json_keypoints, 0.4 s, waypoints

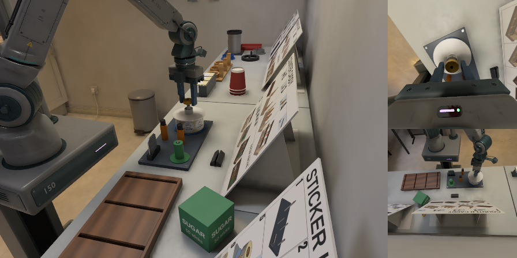R 375 372 878, -1 1 -100, 97 -22 -1, 41. Camera 745 -404 1235, -37 80 -48, 92 38 -6
{"arm": {"points": [376.0, 370.6, 997.7, 345.5, 378.4, 878.0, 404.7, 364.9, 877.5]}}

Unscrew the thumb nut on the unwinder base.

{"arm": {"points": [375.8, 370.7, 997.8, 364.8, 374.1, 877.9, 385.0, 369.4, 877.7]}}
